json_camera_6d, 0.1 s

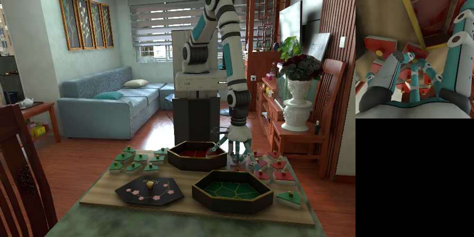R 244 163 968, 5 95 30, 75 -24 62, 12, tips 0 -14 148, 109 -35 133, 8 12 148, -8 11 148, -111 -36 131. Base. Camera 514, -5 -95 -31
{"arm": {"position": [0.244, 0.163, 0.968], "rotation": [-0.660, -0.197, 0.726, 0.750, -0.239, 0.617], "gripper": 0.012, "thumb": [0.000, -0.014, 0.148], "index": [0.109, -0.035, 0.133], "middle": [0.008, 0.012, 0.148], "ring": [-0.008, 0.011, 0.148], "little": [-0.111, -0.036, 0.131]}, "base": [0.000, 0.000, 0.000]}

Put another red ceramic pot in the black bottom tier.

{"arm": {"position": [0.243, 0.164, 0.968], "rotation": [-0.660, -0.197, 0.725, 0.750, -0.239, 0.617], "gripper": 0.000, "thumb": [0.000, -0.008, 0.145], "index": [0.110, -0.036, 0.132], "middle": [0.006, 0.009, 0.145], "ring": [-0.007, 0.008, 0.145], "little": [-0.110, -0.036, 0.131]}, "base": [0.000, 0.000, 0.000]}
